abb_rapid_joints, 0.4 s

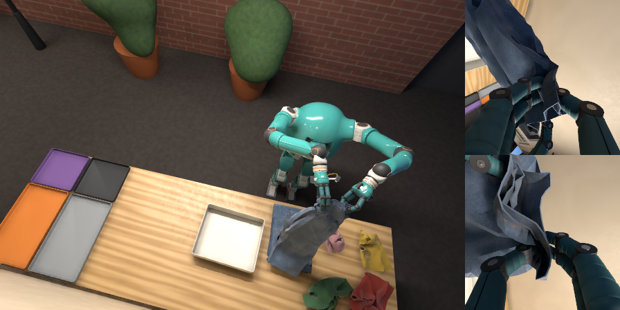R joints 118 46 -56 70 -118 66 -135, 665 -54 1444, 91 26 -33, 34 0 94, 2, tips 0 -11 145, 12 7 147, -12 8 148. L joints 126 57 -78 74 -82 48 62, 641 52 1409, 76 -51 -40, 62 38 69, 0, tips 0 12 146, 12 -5 147, -12 -4 147. Torso joints 482. Base. Camera 1091 -411 2483, -48 -6 -87, -23 97 5
T_ROB_R: MoveAbsJ [118.5,45.6,-56.1,69.7,-117.9,66.3,-135.0], vmax, fine, tool0;
T_ROB_R: g_MoveTo 1.6;
T_ROB_R: Set_thumb [0.0,-11.0,144.6];
T_ROB_R: Set_index [11.5,7.0,147.2];
T_ROB_R: Set_middle [-11.5,8.4,148.0];
T_ROB_L: MoveAbsJ [125.9,56.9,-78.2,74.0,-81.7,47.8,61.8], vmax, fine, tool0;
T_ROB_L: g_MoveTo 0.2;
T_ROB_L: Set_thumb [0.0,12.5,146.1];
T_ROB_L: Set_index [11.5,-5.2,146.8];
T_ROB_L: Set_middle [-11.5,-4.4,147.0];
Set_torso [482.5];
Set_base [0.0,0.0,0.0];

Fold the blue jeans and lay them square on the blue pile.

T_ROB_R: MoveAbsJ [119.3,44.9,-55.9,67.8,-115.7,68.2,-136.5], vmax, fine, tool0;
T_ROB_R: g_MoveTo 0.0;
T_ROB_R: Set_thumb [0.0,13.5,131.5];
T_ROB_R: Set_index [11.5,-14.6,135.3];
T_ROB_R: Set_middle [-11.5,-14.7,135.6];
T_ROB_L: MoveAbsJ [127.9,55.9,-78.7,70.7,-83.8,50.7,50.5], vmax, fine, tool0;
T_ROB_L: g_MoveTo 0.0;
T_ROB_L: Set_thumb [0.0,-16.0,129.6];
T_ROB_L: Set_index [11.5,15.7,135.3];
T_ROB_L: Set_middle [-11.5,17.4,134.8];
Set_base [0.2,0.0,0.0];
